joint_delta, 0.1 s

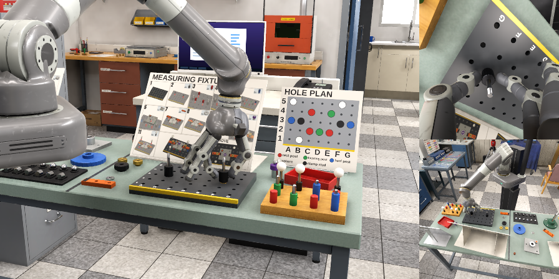R joints -49 56 -49 107 41 60 145, 556 104 34, -7 1 -100, -98 20 7, 25, tips 0 -26 176, 30 100 175, 0 23 178, -30 99 175. Torso joints 863. Base. Camera -22 -921 440, 45 86 -26, 89 -46 1

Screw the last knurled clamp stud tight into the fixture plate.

R526470551497440451306501t500500500i500500500m500501500r500500500 B500500500
